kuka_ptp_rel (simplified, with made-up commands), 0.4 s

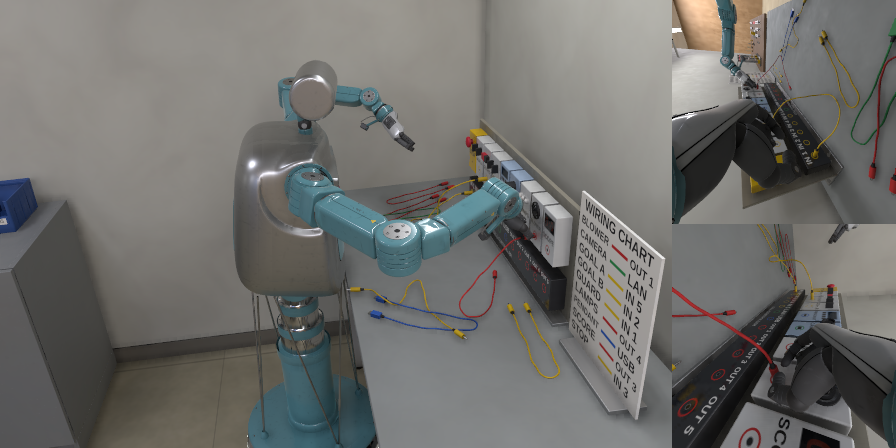R joints 85 60 -72 95 102 -47 -78, 607 -258 193, 65 0 -76, -1 100 0, 6, tips 18 31 107, 19 58 107, 7 45 63. L joints 52 106 -44 124 134 -37 -100, 434 354 229, 67 1 -74, -2 100 0, 12, tips 18 -28 106, 18 -66 107, 6 -44 74. Torso joints 273. Base. Camera 87 -1580 921, 3 90 -44, 99 -8 -9

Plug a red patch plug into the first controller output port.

R: PTP_REL {A1 2.86, A2 13.35, A3 0.32, A4 17.52, A5 0.90, A6 0.19, A7 7.30}
R: GRIP(11.5)
R: SET_thumb({thumb_x -1.0, thumb_y -1.9, thumb_z -0.5})
R: SET_index({index_x -2.2, index_y 5.9, index_z 0.0})
R: SET_middle({middle_x 0.0, middle_y -1.1, middle_z 10.0})
L: PTP_REL {A1 -0.03, A2 -0.02, A3 0.07, A4 0.00, A5 -0.05, A6 -0.02, A7 0.08}
